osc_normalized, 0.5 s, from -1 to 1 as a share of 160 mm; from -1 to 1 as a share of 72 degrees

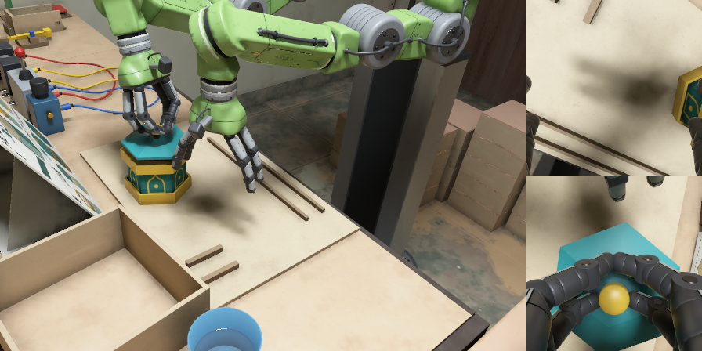R 627 -34 161, -7 33 -94, 98 19 0, 0, tips 18 -5 145, 18 5 144, -18 17 146, -18 -18 146. L 595 121 143, 0 0 -100, 49 -87 0, 126, tips 18 74 147, 18 -74 147, -18 -74 147, -18 74 147. Base. Camera 986 700 634, -53 -61 -58, -78 62 7

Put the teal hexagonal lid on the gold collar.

[0.019, -0.016, -0.049, 0.000, 0.000, 0.000, 0.99, 0.000, 0.000, 0.000, 0.000, 0.000, 0.000, 0.000, 0.000, 0.000, 0.000, 0.000, 0.000, 0.000, 0.000, 0.000, 0.000, 0.000, 0.000, -1.00, 0.000, 0.000, 0.000, 0.000, 0.000, 0.000, 0.000, 0.000, 0.000, 0.000, 0.000, 0.000, 0.000, 0.000, 0.000]
